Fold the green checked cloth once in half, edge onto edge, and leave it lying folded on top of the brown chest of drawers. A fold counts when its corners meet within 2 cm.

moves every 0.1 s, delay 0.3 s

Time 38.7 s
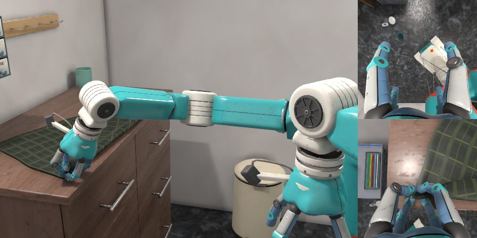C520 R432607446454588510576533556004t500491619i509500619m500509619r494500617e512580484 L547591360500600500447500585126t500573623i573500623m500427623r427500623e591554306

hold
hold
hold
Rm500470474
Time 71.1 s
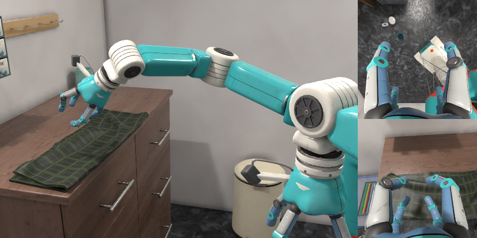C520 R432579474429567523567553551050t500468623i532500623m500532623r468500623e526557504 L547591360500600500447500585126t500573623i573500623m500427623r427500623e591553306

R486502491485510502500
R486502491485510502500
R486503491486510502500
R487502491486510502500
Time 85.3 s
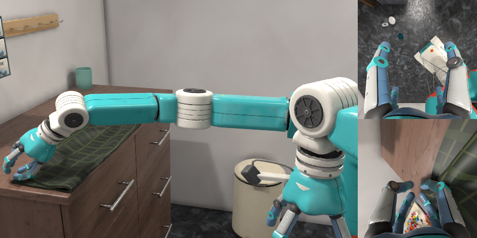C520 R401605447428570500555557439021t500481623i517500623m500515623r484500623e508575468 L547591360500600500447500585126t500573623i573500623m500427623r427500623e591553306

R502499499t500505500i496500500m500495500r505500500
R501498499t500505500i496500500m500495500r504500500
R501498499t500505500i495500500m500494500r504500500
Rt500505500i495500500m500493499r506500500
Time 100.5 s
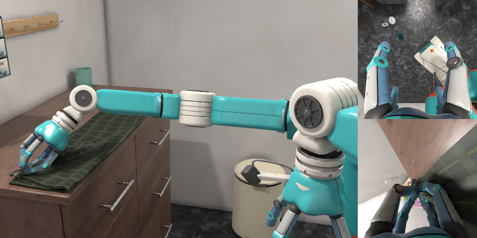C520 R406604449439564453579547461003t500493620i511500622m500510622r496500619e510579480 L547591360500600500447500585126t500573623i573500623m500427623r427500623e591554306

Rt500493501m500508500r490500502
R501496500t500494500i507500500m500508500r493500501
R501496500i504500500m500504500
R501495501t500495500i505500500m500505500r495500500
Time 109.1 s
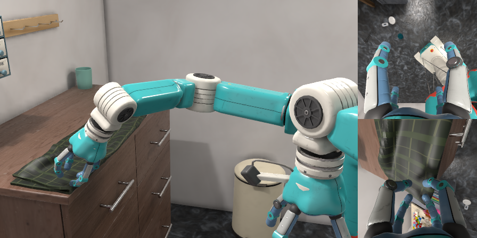C520 R437604440444582510545540420034t500477623i524500624m500524624r477500623e514570488 L547591360500600500447500585126t500573623i573500623m500427623r427500623e591554306

R486481508499492503500t500497500i504500500m500503500r496500500
R481485511498489505500t500496500i504500500m500504500r495500500
R479486512498486505500i504500500m500504500
R476487514498484506500t500495500i505500500m500506500r495500500
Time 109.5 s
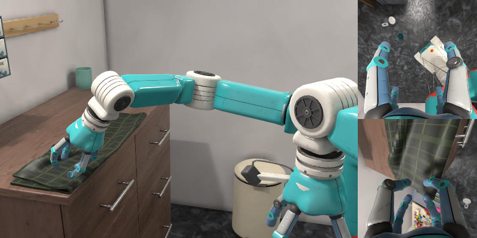C520 R435597441444582509546540421040t500473623i526500624m500526624r474500623e513568487 L547591360500600500447500585126t500573623i573500623m500427623r427500623e591554306

R474490515498484507500m500504500r497500500
R474493514498485506500t500495500i506500499m500506499r495500500
R474495513498485506500i504500499m500503499
R473497512497484506500t500495500i505500500m500505500r495500500
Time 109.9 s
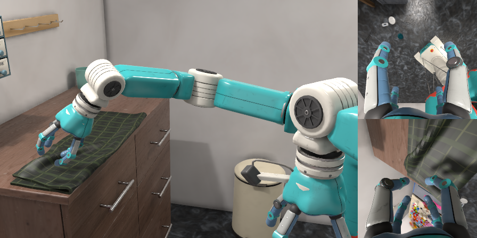C520 R425592445438578495558542430048t500469623i531500624m500531624r469500623e515568490 L547591360500600500447500585126t500573623i573500623m500427623r427500623e591554306

R474499511496485505500r496500500
R478501509496488504500t500496500i504500500m500504500r496500500
R481502507497490504500m500503500
R484504506497491504500
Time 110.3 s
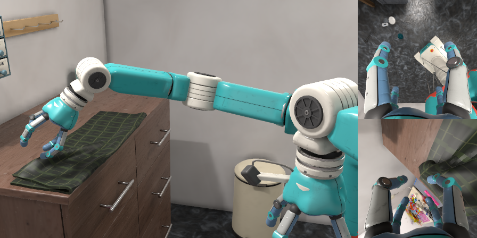C520 R413590450435572477570545444058t500464623i536500623m500535623r464500623e513570487 L547591360500600500447500585126t500573623i573500623m500427623r427500623e591554305

R491503503498494503500
R498501501
hold
hold
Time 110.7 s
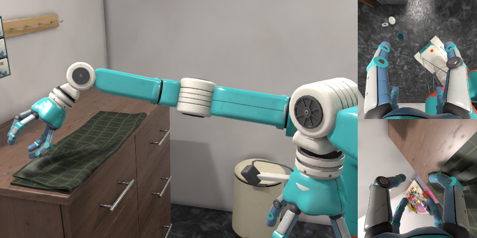C520 R404591453436567462576545453065t500461623i539500623m500539623r461500623e509570474 L547591360500600500447500585126t500573623i573500623m500427623r427500623e591554305

R500504500500501500500
R500509500500502499500
R500511501
R501510500501502500500
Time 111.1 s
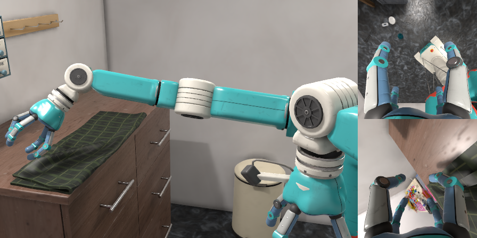C520 R404591453436566461576546454066t500460623i540500623m500539623r461500623e509570472 L547591360500600500447500585126t500573623i573500623m500427623r427500623e591554306

R501510500501502500500
R500510501500502499500
R500510500
R500510499500501500500
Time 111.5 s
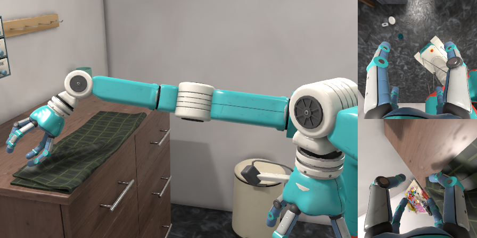C520 R403596452436567463575546453066t500460623i540500623m500539623r461500623e509573474 L547591360500600500447500585126t500573623i573500623m500427623r427500623e591554306

R501506501
R501500501500501500500
R501498500
hold
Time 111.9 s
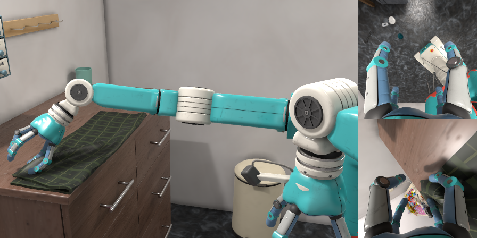C520 R403601452436568464575545451066t500460623i540500623m500539623r461500623e509576475 L547591360500600500447500585126t500573623i573500623m500427623r427500623e591554305

R501499500t500503500i497500500m500497500r503500500
R500500500t500507499i490500499m500489498r511500498
R500500500t500503500i497500500m500497500r503500500
R500500500t500504499i495500499m500494499r506500499
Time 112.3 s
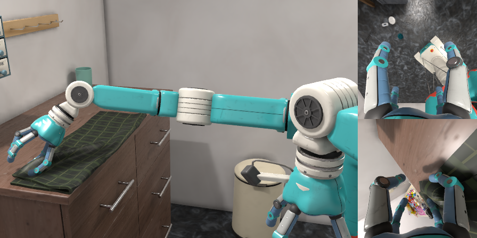C520 R403602453435568465574545450066t500460623i539500623m500539623r461500623e509576476 L547591360500600500447500585126t500573623i573500623m500427623r427500623e591554306

R501500501t500513497i483500495m500483495r517500495
R502500501t500504501i497500501m500497501r503500501
R502500501t500503500i496500500m500496500r504500500
R502500501t500510497i485500495m500485495r514500495
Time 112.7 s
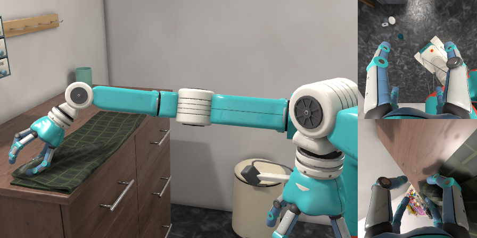C520 R403602452436568465574545451055t500465623i534500623m500534623r467500623e509576475 L547591360500600500447500585126t500573623i573500623m500427623r427500623e591554306

R502500501t500504501i498500501m500498501r501500501
R503500502r499500502
Rt500501501i499500501m500498501r502500501
R502499501t500501501i500500502m500501502r500500502
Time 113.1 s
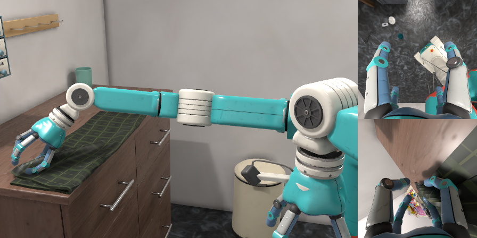C520 R403603452435568465574545451038t500473622i525500621m500524621r476500621e509577477 L547591360500600500447500585126t500573623i573500623m500427623r427500623e591554306

R502500500t500507497i492500497m500492497r508500497
R502501501t500515493i480500490m500480490r520500490
R503500501t500504501i497500501m500497501r503500501
R503500501m500502503
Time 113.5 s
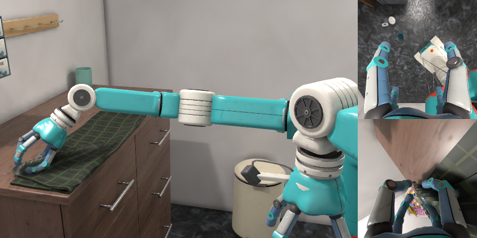C520 R404604453435568465574545451029t500477623i521500622m500520622r480500622e510578479 L547591360500600500447500585126t500573623i573500623m500427623r427500623e591554306

Rt500497504i509500504m500509504r495500505e502497504
R502500501t500502501i502500501m500502501
R503500501t500513494i482500491m500483491r517500491
Rt500522485i468500478m500468478r530500478
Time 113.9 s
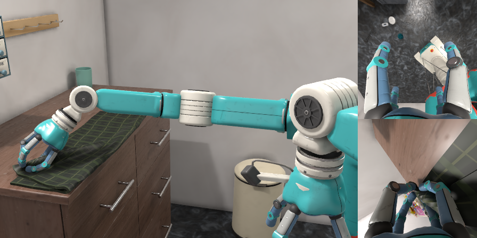C520 R405605453435568465574545451017t500484622i515500622m500515622r487500621e511579481 L547591360500600500447500585126t500573623i573500623m500427623r427500623e591554306

R502500501t500502501i499500502m500499502r502500502
R502499501t500501500i497500499m500497499r501500500
Rt500511493i481500488m500482488r515500490
Rt500524482i466500471m500467471r530500472
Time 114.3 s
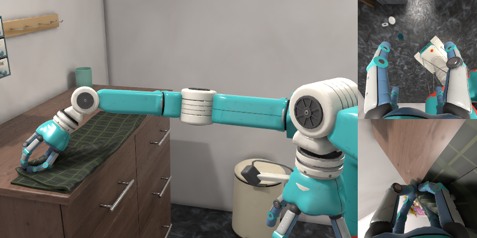C520 R406606453436568465574545451005t500492620i511500620m500510620r494500618e511578482 L547591360500600500447500585126t500573623i573500623m500427623r427500623e591554305

Rt500524482i466500470m500467470r530500472
Ri467500471m500468471r529500473
Rm500469473
hold
Rm500469472
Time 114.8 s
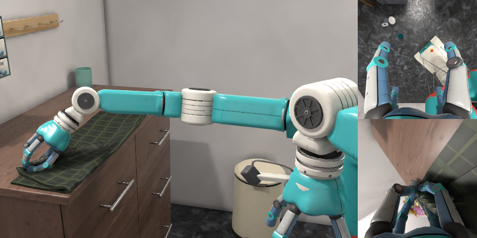C520 R406606453436568465574545451002t500493620i511500620m500508620r495500618e511578483 L547591360500600500447500585126t500573623i573500623m500427623r427500623e591554306

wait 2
R504489501
R506479501
R509474501
R512475501500499501500
R515476502500499502500
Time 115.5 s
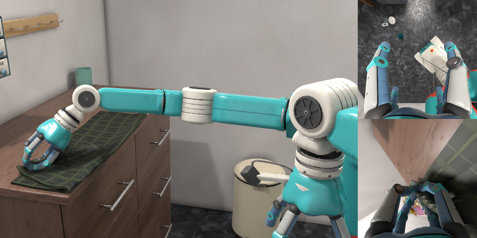C520 R407603454436568465574545451002t500493620i511500620m500508620r495500618e512578484 L547591360500600500447500585126t500573623i573500623m500427623r427500623e591554306

R518475503500499502500
R521476502500498502500
R524478502501498503500
R526481502501498503500
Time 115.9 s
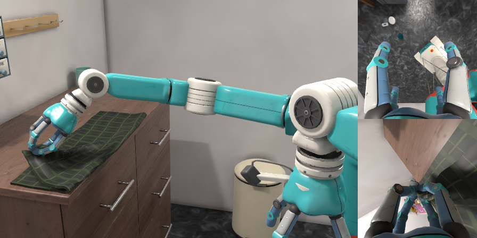C520 R412593454435567465574547451002t500493620i511500620m500508620r495500618e515574491 L547591360500600500447500585126t500573623i573500623m500427623r427500623e591554306

R527483502500498503500
R527487501500498503500
R527491500
R526496498500499501500
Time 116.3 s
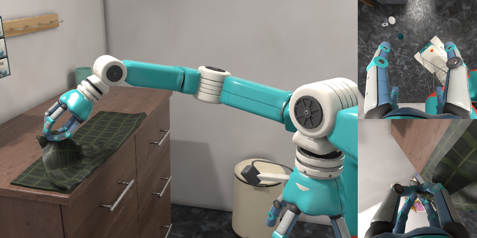C520 R422585455433564464573550453002t500493620i511500620m500508620r495500618e521569502 L547591360500600500447500585126t500573623i573500623m500427623r427500623e591554306

R523499496
R514500497
R505499499
hold
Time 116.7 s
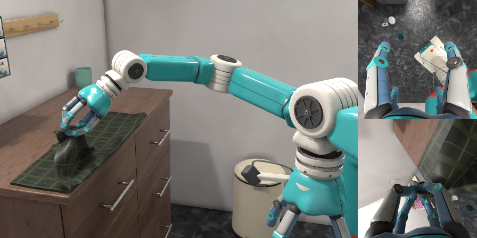C520 R433583455431563463572552455002t500493620i511500620m500508620r495500618e530563511 L547591360500600500447500585126t500573623i573500623m500427623r427500623e591554306

R501499501
hold
hold
hold
hold
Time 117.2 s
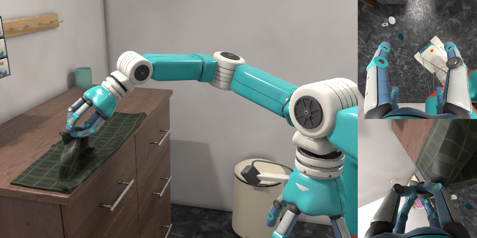C520 R436583454432563463572552455002t500493620i511500620m500508620r495500619e532561513 L547591360500600500447500585126t500573623i573500623m500427623r427500623e591554306

hold
R509495500500500501500
R517493500499500501500
R521493500499500502500
R520497499
R520502498499499501500
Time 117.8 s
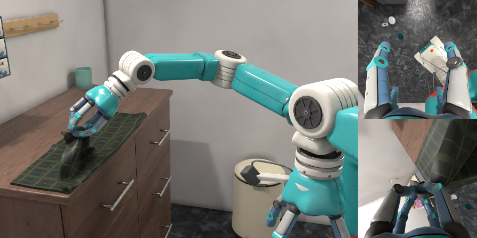C520 R438583454431562463572553455002t500493620i511500620m500508620r495500619e533560513 L547591360500600500447500585126t500573623i573500623m500427623r427500623e591554306

R519503498499499501500
R513502499
hold
hold
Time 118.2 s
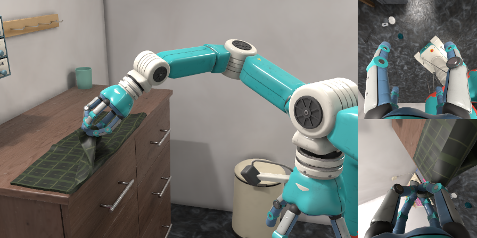C520 R446583453430560461571553454002t500493620i511500620m500508620r495500619e540554517 L547591360500600500447500585126t500573623i573500623m500427623r427500623e591554306

hold
hold
hold
hold
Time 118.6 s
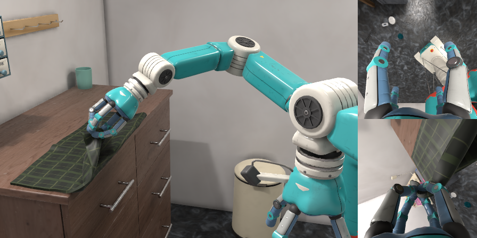C520 R448584453430560461571553454002t500493620i511500620m500508620r495500619e543552518 L547591360500600500447500585126t500573623i573500623m500427623r427500623e591554305

R501498500
hold
hold
hold
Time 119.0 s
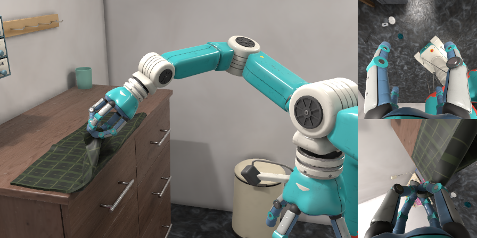C520 R448584453430560461571553454002t500493620i511500620m500508620r495500619e543552518 L547591360500600500447500585126t500573623i573500623m500427623r427500623e591554306

hold
hold
hold
hold
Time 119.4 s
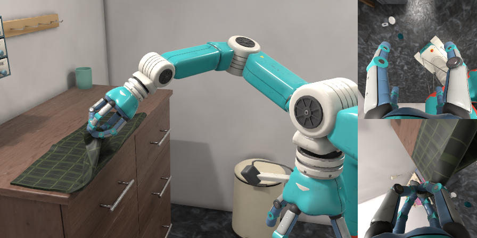C520 R448584453430560461571553454002t500493620i511500620m500508620r495500619e543552518 L547591360500600500447500585126t500573623i573500623m500427623r427500623e591554306

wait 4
R486498500500499500500
R471499499500498499500
R465502497499497498500
R467503496499497499500
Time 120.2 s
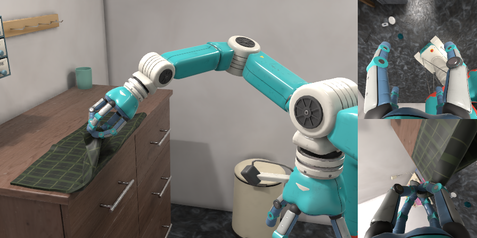C520 R448584453430560461571553454002t500493620i511500620m500508620r495500619e543552518 L547591360500600500447500585126t500573623i573500623m500427623r427500623e591554306

R469505496500496499500e473521479
R469508495500496499500
R470510494500496499500
R473512495500496498500
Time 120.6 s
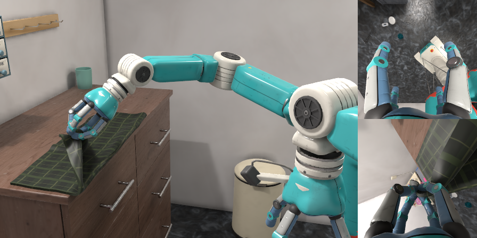C520 R435584452433561458574552457002t500493620i511500620m500508620r495500619e531563512 L547591360500600500447500585126t500573623i573500623m500427623r427500623e591554305

R476514497499496498500
R479516497499497498500
R482518497500498499500
R484518498500499500500
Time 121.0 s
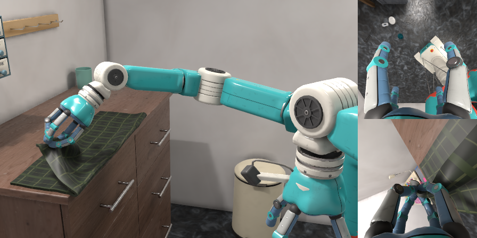C520 R422589449438563454578549462002t500493620i511500620m500508620r495500619e520571501 L547591360500600500447500585126t500573623i573500623m500427623r427500623e591554305

R487517499
R490516499500500500500
R493514500
R495512501
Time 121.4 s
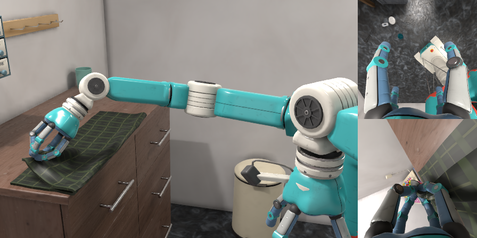C520 R413597448441564451581547464002t500493620i511500620m500508620r495500619e514576490 L547591360500600500447500585126t500573623i573500623m500427623r427500623e591554305

R497507501
hold
hold
hold
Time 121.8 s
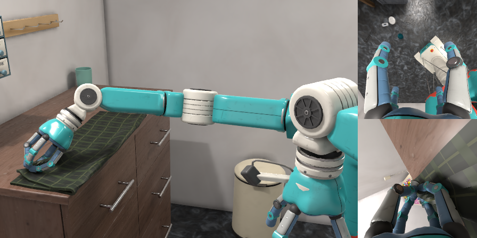C520 R410603448441564451581547465002t500493620i511500620m500508620r495500619e512580485 L547591360500600500447500585126t500573623i573500623m500427623r427500623e591554305

R501498501
hold
R502497498
R502496496
R501497496
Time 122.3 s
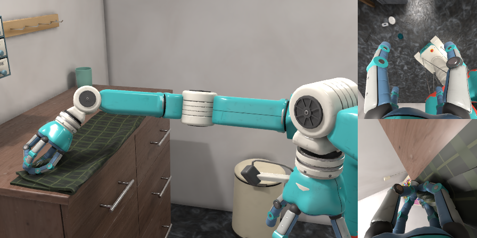C520 R409604447441564451581547464002t500493620i511500620m500508620r495500619e512580484 L547591360500600500447500585126t500573623i573500623m500427623r427500623e591554306

R501498495
R502500495
R502501496
R501500498
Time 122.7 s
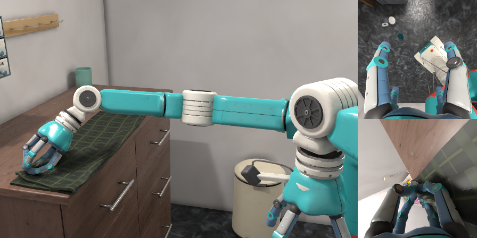C520 R409604446441564451581547464002t500493620i511500620m500508620r495500619e512580484 L547591360500600500447500585126t500573623i573500623m500427623r427500623e591554306

hold
hold
hold
hold
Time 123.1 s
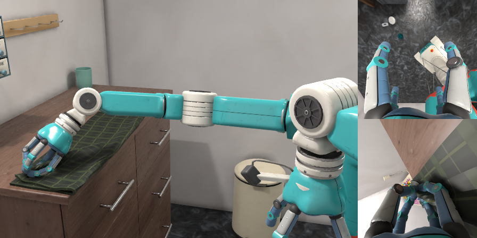C520 R410604444441564451581547465002t500493620i511500620m500508620r495500619e512580484 L547591360500600500447500585126t500573623i573500623m500427623r427500623e591554306

R500498500
R500497500t500520484i469500475m500472476r526500477
R500497500t500517488i473500481m500476481r522500482
R500497500t500515490i475500484m500478484r520500485
R499497499t500510493i481500489m500484489r514500490
R499497499t500499499i495500498m500498498r499500499
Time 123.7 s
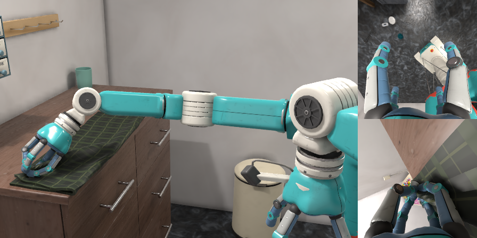C520 R410604444441564451581547464002t500493620i511500620m500508620r495500619e512580484 L547591360500600500447500585126t500573623i573500623m500427623r427500623e591554306

R500497499t500491502i505500502m500508502r488500503
R500497500t500490503i507500502m500509503r487500504
R500497500t500487503i510500502m500513503r483500504
R500497500t500493501m500509502r491500502
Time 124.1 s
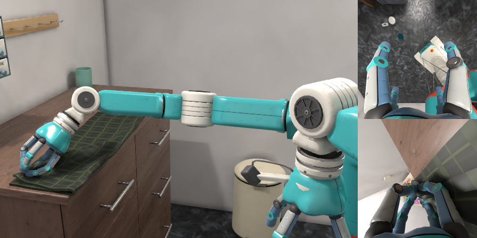C520 R409604444441564451581547464005t500491620i512500621m500510621r494500619e511580483 L547591360500600500447500585126t500573623i573500623m500427623r427500623e591554306

R500497500t500494500i507500500m500507500r493500500
R499497500i503500500r497500500
R499497500t500495500i504500500m500505500r495500500
R500495500i504500500m500504500
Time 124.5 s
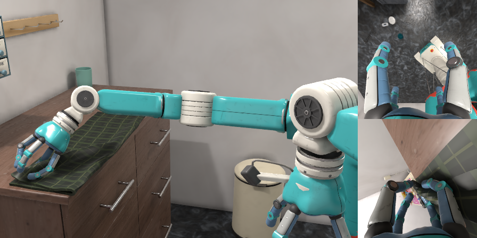C520 R409603444441564451581547465029t500479623i521500623m500521624r479500623e511579482 L547591360500600500447500585126t500573623i573500623m500427623r427500623e591554306

R501487501t500496500m500504500r496500500
R503479502i503500500
R506477504501501500500
R508478506502501501500
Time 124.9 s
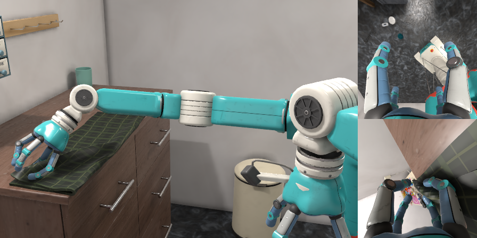C520 R408602444441564451581547465039t500474623i526500623m500526623r474500623e511579481 L547591360500600500447500585126t500573623i573500623m500427623r427500623e591554306

R511479508503501501500
R513482508504501501500
R509488505503501501500e507490514
Re503494505
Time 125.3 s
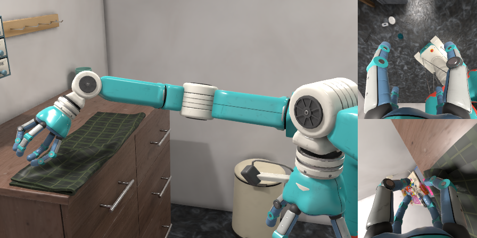C520 R411593446440564453580549464042t500472623i528500623m500528623r473500623e512575484 L547591360500600500447500585126t500573623i573500623m500427623r427500623e591554306

R501498500
hold
R502497504501500500500t500499500m500501500r499500500
R509493520508501500500
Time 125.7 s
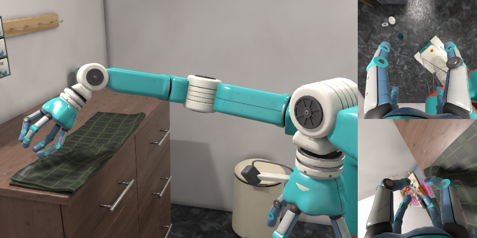C520 R413590447438565456579551465042t500472623i528500623m500528623r473500623e514572489 L547591360500600500447500585126t500573623i573500623m500427623r427500623e591554305

R517489537515502499500i501500500r498500500
R521487546518502499500t500499500m500501500
R521488546519502499500t500499500i502500500m500502500
R521489546519502498500t500499500r499500500
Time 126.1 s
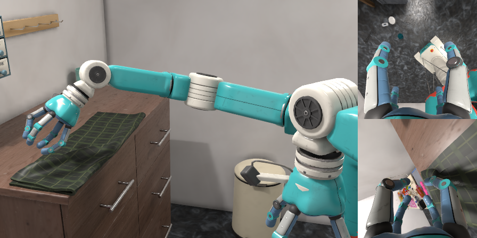C520 R416588453438569462579553468044t500471623i528500623m500528623r472500623e515571492 L547591360500600500447500585126t500573623i573500623m500427623r427500623e591554306

R521488547519502498500t500499500i502500500r499500500
R520490548519502499500t500499500
R519494549518502499500
R518496550517501498500
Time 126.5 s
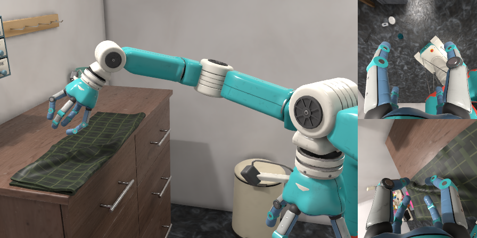C520 R425584474439577485579559481046t500470623i530500623m500530623r470500623e522564502 L547591360500600500447500585126t500573623i573500623m500427623r427500623e591554306

R517498551516501498500t500499500m500501500r499500500
R516500551516502499500
R516501552516502499500
R516501552516502499500
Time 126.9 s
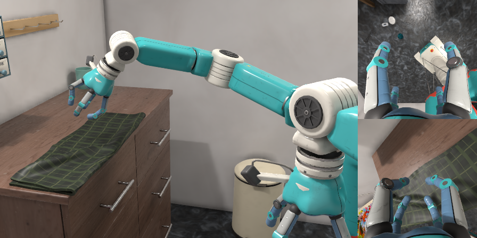C520 R432582496440580507579560495047t500470623i531500623m500530623r470500623e530559510 L547591360500600500447500585126t500573623i573500623m500427623r427500623e591554305

R516501553516502499500i501500500
R516502553516502499500
R516502552516502499500
R516502552516502499500
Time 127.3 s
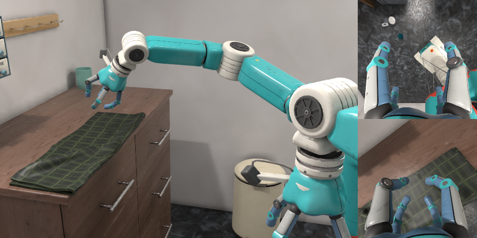C520 R439584518441576528580559507049t500469623i531500623m500531623r469500623e539555516 L547591360500600500447500585126t500573623i573500623m500427623r427500623e591554305

R515502549515501499500
R510500531509501500500
hold
hold
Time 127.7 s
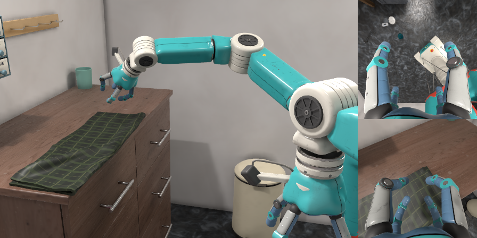C520 R445585541444568547582555519049t500469623i532500623m500531623r469500623e546550520 L547591360500600500447500585126t500573623i573500623m500427623r427500623e591554305

R500499500500500500500
R499500497500499500500t500501500i498500500m500498500r502500500
R491503480500497499500i499500500m500499500r501500500
R483507462499495499500
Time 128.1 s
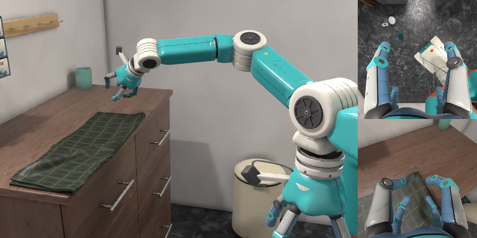C520 R447585546444566550582554521049t500469623i532500623m500531623r469500623e549549520 L547591360500600500447500585126t500573623i573500623m500427623r427500623e591554305

R479509453499493499500t500505499i492500498m500493498r507500498
R479508453499493499500t500503500i497500500m500497500r503500500
R480508454499493499500t500507498i489500497m500489497r511500497
R480509455499493499500t500501501i500500501m500500501r500500501
